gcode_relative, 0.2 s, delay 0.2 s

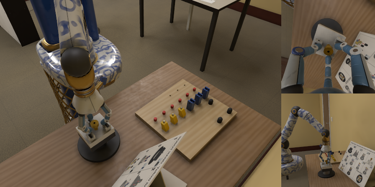R 440 -163 138, -1 1 -100, 99 -10 -1, 40, tips 0 -28 146, 25 14 147, -24 14 146. Base. Camera 873 -322 704, -54 45 -71, 66 75 -2

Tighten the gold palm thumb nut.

G91 G1 X0.0 Y0.1 Z-1.0 A0.0 B0.0 C24.6 S24.8
M100 (thumb) 0.0 9.0 0.6
M100 (index) -7.6 -4.5 0.0
M100 (middle) 8.0 -4.3 0.0
